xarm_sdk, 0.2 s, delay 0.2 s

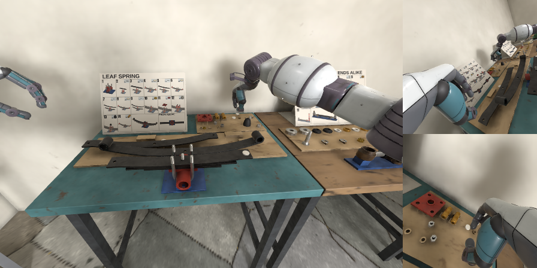R 1012 -246 95, -1 0 -100, 100 2 -1, 14, tips 24 34 133, 26 82 135, 9 55 93. L 734 466 233, 21 -40 -89, -70 57 -42, 26, tips 21 -35 153, 30 -81 154, 6 -81 154. Base. Head -4 31. Camera 267 -6 404, 85 -6 -52, -7 -100 0
right.set_servo_cartesian([1012.4, -246.5, 95.5, -179.2, -0.2, 90.9])
right.set_gripper_position(99)
right.move_thumb(24.0, 34.2, 133.2)
right.move_index(26.0, 82.2, 135.3)
right.move_middle(8.8, 54.7, 92.7)
left.set_servo_cartesian([733.7, 466.0, 233.2, -154.7, -9.2, -133.5])
left.set_gripper_position(186)
left.move_thumb(21.5, -35.0, 152.8)
left.move_index(29.8, -81.4, 154.0)
left.move_middle(5.7, -81.3, 154.1)
base.move(0.0, 0.0, 0.0)
head.move(-4.0, 31.0)

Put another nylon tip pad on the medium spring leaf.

right.set_servo_cartesian([1064.8, -253.5, 53.3, -180.0, 0.0, 90.9])
right.set_gripper_position(97)
right.move_thumb(24.0, 34.0, 133.1)
right.move_middle(8.7, 54.7, 92.8)
left.set_servo_cartesian([734.0, 466.2, 232.6, -154.6, -9.3, -133.5])
left.move_thumb(21.5, -34.7, 152.8)
left.move_index(29.8, -81.3, 154.0)
left.move_middle(5.8, -82.1, 154.1)
